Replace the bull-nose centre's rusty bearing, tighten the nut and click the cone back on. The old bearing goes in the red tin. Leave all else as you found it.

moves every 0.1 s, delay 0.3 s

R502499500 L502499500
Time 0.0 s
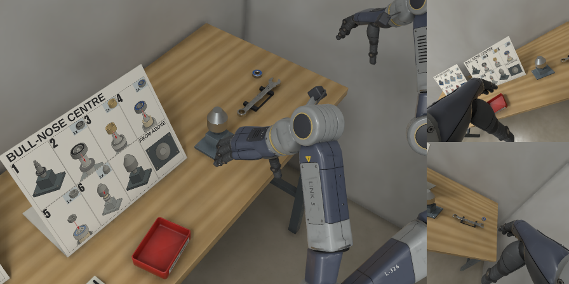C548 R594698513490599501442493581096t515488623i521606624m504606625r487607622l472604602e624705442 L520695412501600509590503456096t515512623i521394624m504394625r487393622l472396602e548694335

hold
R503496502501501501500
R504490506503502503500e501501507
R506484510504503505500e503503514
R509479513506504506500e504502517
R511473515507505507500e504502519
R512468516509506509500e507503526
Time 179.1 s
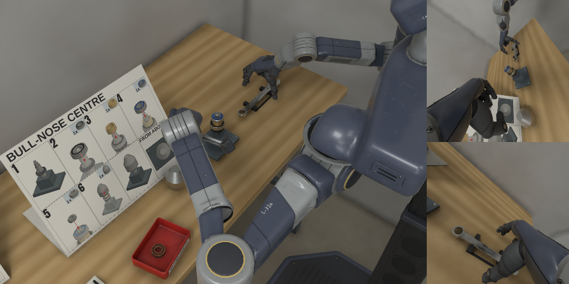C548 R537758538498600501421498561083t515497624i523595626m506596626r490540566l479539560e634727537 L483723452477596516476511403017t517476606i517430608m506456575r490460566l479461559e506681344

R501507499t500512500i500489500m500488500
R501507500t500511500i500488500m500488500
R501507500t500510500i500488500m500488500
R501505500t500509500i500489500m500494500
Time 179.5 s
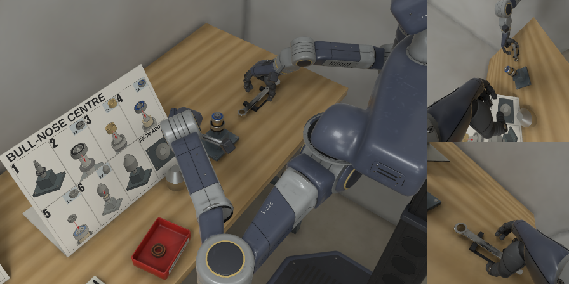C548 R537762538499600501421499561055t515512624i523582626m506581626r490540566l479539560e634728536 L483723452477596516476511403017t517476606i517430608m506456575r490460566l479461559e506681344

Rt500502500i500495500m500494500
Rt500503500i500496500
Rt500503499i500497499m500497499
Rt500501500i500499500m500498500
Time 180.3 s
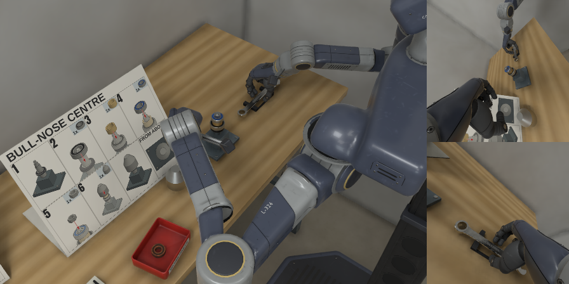C548 R537764538499600501421499561027t515525624i524567625m506566626r490540566l479539560e635729535 L483723452477596516476511403017t517476606i517430608m506456575r490460566l479461559e506681344

Rt500504500i500495500m500495500
Rt500504500i500495500m500494500
Rt500504499i500498499m500497499
Rt501510497i499495498m500495497r500500498l500500498
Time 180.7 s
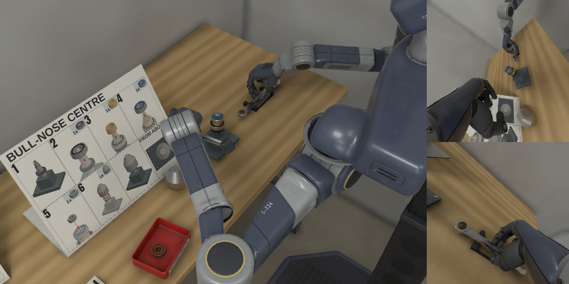C548 R537764538499600501421499561016t515530624i524561626m506561626r490540566l479539560e635729535 L483723452477596516476511403017t517476606i517430608m506456575r490460566l479461559e506681344

Rt502517495i499493497m499493496r500500497
Rt502518494i498492497m499492496l501500497
Ri498491497m499491496r500500497
Rr500500497l501501498
Rt501517495i499491497l501500498
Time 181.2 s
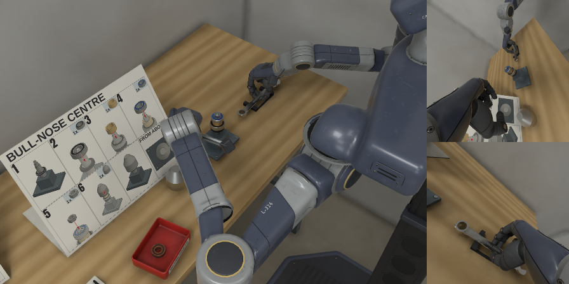C548 R537764538499600501421499561013t515531624i524559625m506559625r490540564l478540558e635729535 L483723452477596516476511403017t517476606i517430608m506456575r490460566l479461559e506681344

Rr500500497l500500498
hold
R501493499r500501497l500500498
R501482498
R500477492500495500500r500501498l500501498
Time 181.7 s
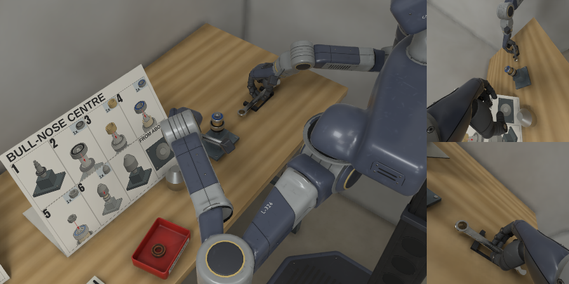C548 R537764538499600501421499561013t515531624i524559625m506559625r490540560l479540555e635729535 L483723452477596516476511403017t517476606i517430608m506456575r490460566l479461559e506681344

R499478483500488500500e498488511
R498480473500483500500e497487512
R497481463500479500500r500501499l500501499e493489511
R496482459500475500500e491489511
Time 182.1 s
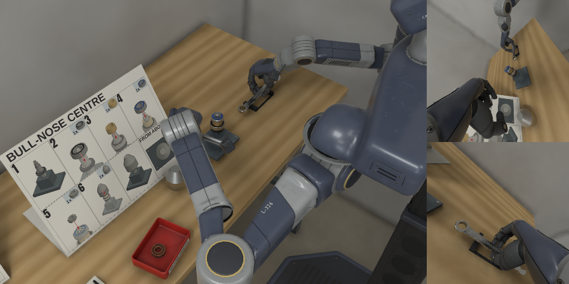C548 R536758536499600501419499558013t515531624i524559625m506559625r490541558l479540553e633727537 L483723452477596516476511403017t517476606i517430608m506456575r490460566l479461559e506681344

R496484461499472500500e491486512
R496484462499470500500r499501499e489485513
R496482459500469501500e483484513
R496482457500469501500
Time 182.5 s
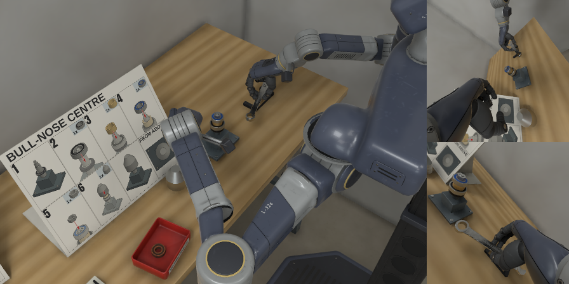C548 R535750522499600501405499530013t515531624i524559625m506559625r490542557l478541551e631721542 L483723452477596516476511403017t517476606i517430608m506456575r490460566l479461559e506681344

R496482456499469500500
R495483459499469500500
R496484463500470500500
R496484463500472500500
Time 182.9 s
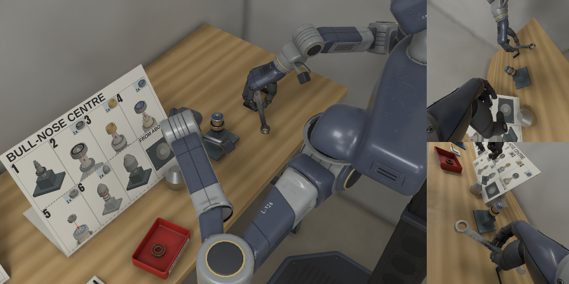C548 R532742501498600500403498478013t515531624i524559625m506559625r490542556l478542551e620713548 L483723452477596516476511403017t517476606i517430608m506456575r490460566l479461559e506681344

R496483460499476500500e462485499
R497488463499480500500
R498495471499483500500
R499504483500489500500
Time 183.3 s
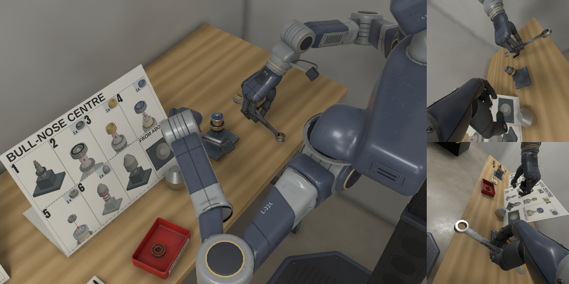C548 R530735486499600500419499441013t515531624i524559625m506559625r490542556l478542551e608708549 L483723452477596516476511403017t517476606i517430608m506456575r490460566l479461559e506681344

R500512494
R502511499
R502505501499500501500
R502500500
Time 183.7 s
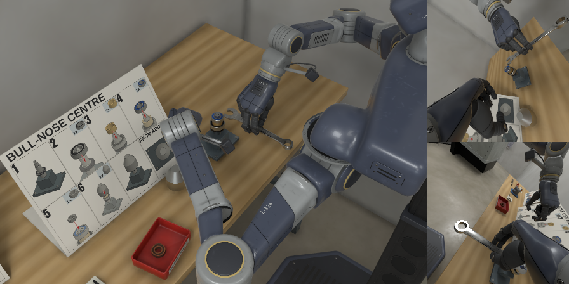C548 R529733473499600499437499423013t515531624i524559625m506559625r490542556l478542551e596705547 L483723451477596516476511403017t517476606i517430608m506456575r490460566l479461559e506681344

R501499500500500500500
R501499500
hold
R499500501500500501500
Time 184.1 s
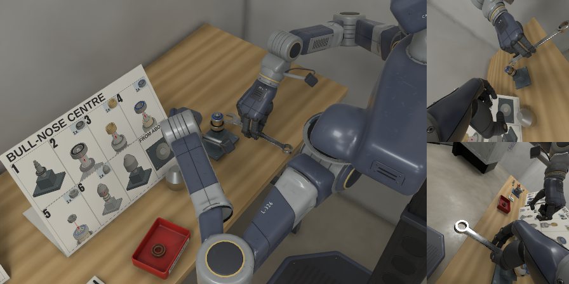C548 R529737473499600499437498422013t515531624i524559625m506559625r490542556l478542551e597707547 L483723452477596516476511403017t517476606i517430608m506456575r490460566l479461559e506681344

R495501504500501502500
R493502505500501502500
R494501504500500502500
R495500503
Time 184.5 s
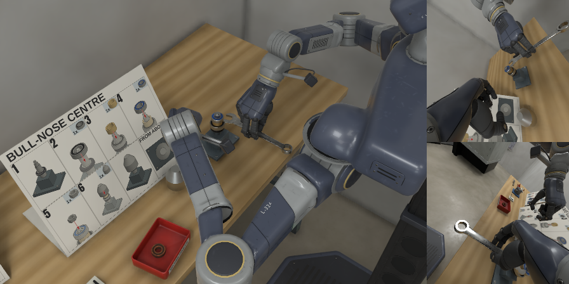C548 R528737473498600499437498422013t515531624i524559625m506559625r490542556l478542551e598708547 L483723451477596516476511403017t517476606i517430608m506456575r490460566l479461559e506681344

R495499503
R495499503
R495499503
R494499503
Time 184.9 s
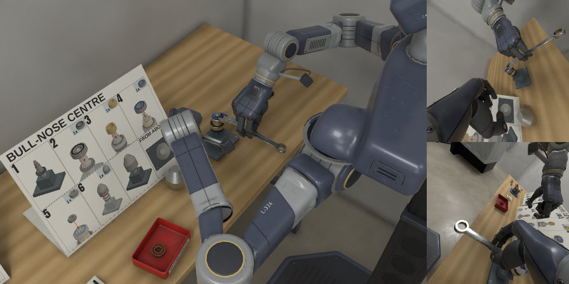C548 R525738475496600499437497422013t515531624i524559625m506559625r490542556l478542551e597708546 L483723452477596516476511403017t517476606i517430608m506456575r490460566l479461559e506681344

R494499504
R495499504501501501500
hold
hold
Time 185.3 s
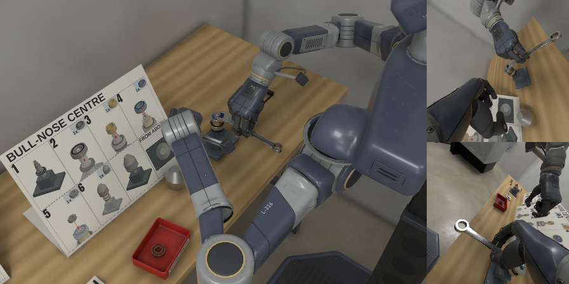C548 R522738475496600499437497422013t516531624i524559625m506559625r490542556l478542551e596708546 L483723451477596516476511403017t517476606i517430608m506456575r490460566l479461559e506681344

hold
hold
R500499499500503500500t502526490i498487495m499487494r500501500e498497501
R498499497500506500500t503532486i497484494m499484492e497497501
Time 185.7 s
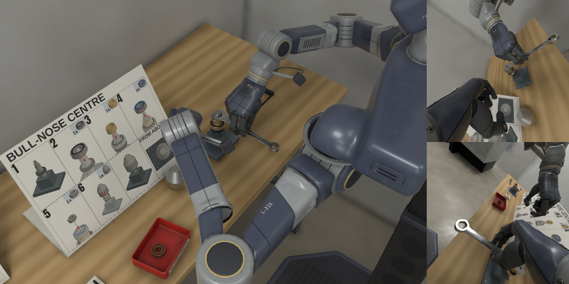C548 R521738476496600499437497423013t516531624i524559625m506559625r490542556l478542551e595708546 L483723451477596516476511403017t517476606i517430608m506456575r490460566l479461559e506681344

R496499494500509500500t503533485
R495499492500512500500i496483494m499483492
R494499492500513501500i497483493
R493499493500514501500
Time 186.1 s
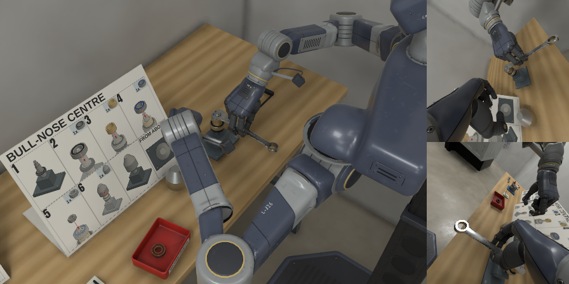C548 R520738476496600500433497426012t515532624i524559625m506559625r490543556l478542551e595707546 L483723452477596516476511403017t517476606i517430608m506456575r490460566l479461559e506681344

R492499493500514500500
R492500493500513500500
R491499493500513501500e487498494
R491499493500513501500t505535484i497487494e486497493
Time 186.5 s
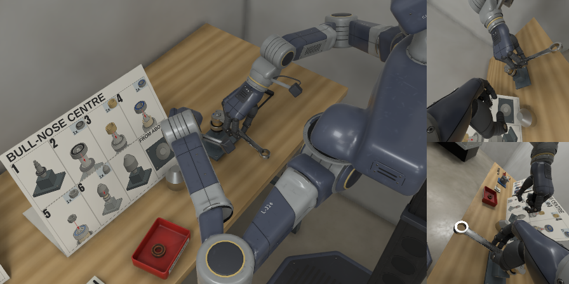C548 R517738473496600500420497440012t514531624i524557625m504558625r490543556l478542551e591707544 L483723452477596516476511403017t517476606i517430608m506456575r490460566l479461559e506681344

R490499494500513500500
R489499494500513500500
R490499495500511501500
R492499496500509501500
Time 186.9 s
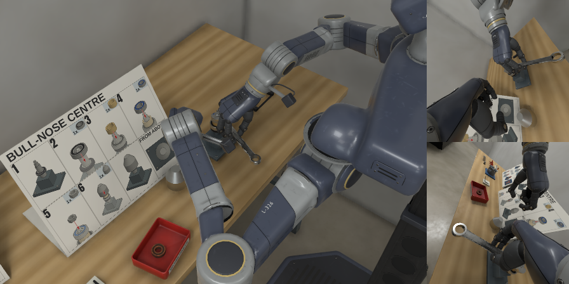C548 R513738470496600501409497459012t513529625i524555624m504557625r490543556l478542551e584707540 L483723452477596516476510403017t517476606i517430608m506456575r490460566l479461559e506681344

R493499497500507501500t507537484i497490496m501487493
R493499497500506501500
R494499498500504501500
hold
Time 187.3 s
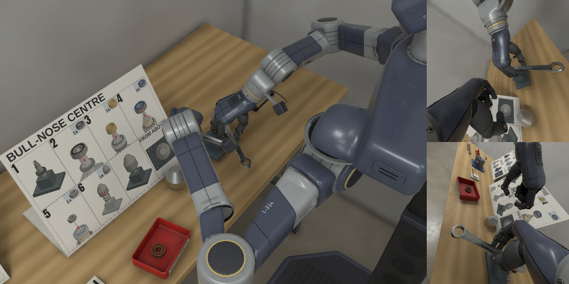C548 R511738469497600502404497473012t512529624i524554624m504556625r490543556l478542551e581707538 L483723452477596516476510403017t517476606i517430608m506456575r490460566l479461559e506681344

hold
R497498499500501501500
R496499499500502500500
hold
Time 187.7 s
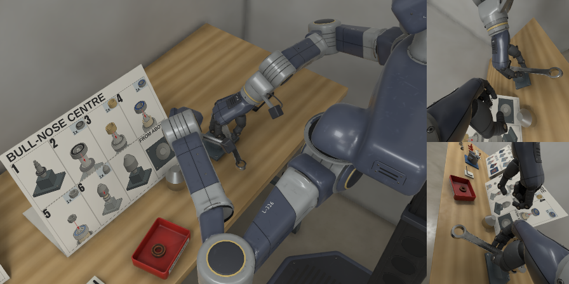C548 R509738468496600502402497479012t512529625i522555624m504556625r490543556l478542551e579707537 L483723452477596516476510403017t517476606i517430608m506456575r490460566l479461559e506681344

R496498499500501501500
hold
hold
R500499500499496501500
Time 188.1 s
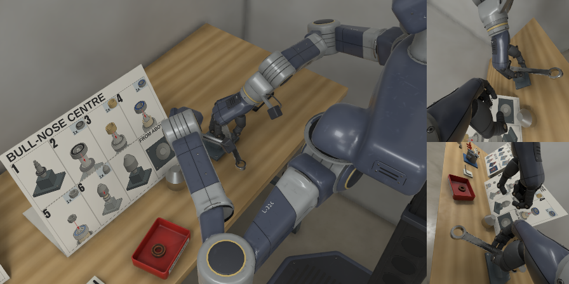C548 R509738468497600503402498480012t512528625i522554624m504556625r490543556l478542551e578707536 L483723452477596516476510403017t517476606i517430608m506456575r490460566l479461559e506681344

R503499501499491501500
R505499502500490501500t508537484
R507499502500490500500t508537483i499488495
R506499501500494500500
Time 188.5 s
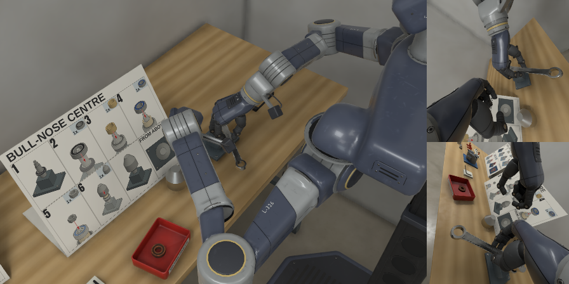C548 R510738469496600502403497477012t512529624i522555624m504557625r490543556l478542551e580708537 L483723452477596516476511403017t517476606i517430608m506456575r490460566l479461559e506681344

Rt506535484i498485494m501484492e502496504
R503499500
Rt505535484i496484493m501484491
hold
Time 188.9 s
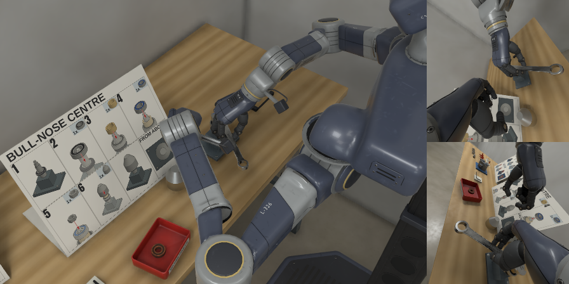C548 R511738469496600501406497466012t515531624i524558625m504558626r490543556l478542551e583708539 L483723451477596516476511403017t517476606i517430608m506456575r490460566l479461559e506681344

hold
R502499501
hold
R503500501
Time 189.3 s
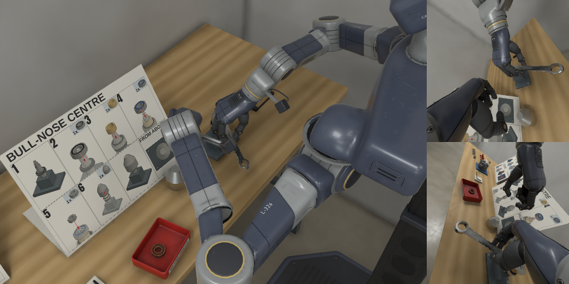C548 R511738469496600501406497466012t514532624i522558625m504558626r490543556l478542551e583707540 L483723451477596516476511403017t517476606i517430608m506456575r490460566l479461559e506681344

hold
Rt505534485m501483491
hold
R503499498t504530488i499486495m501485492
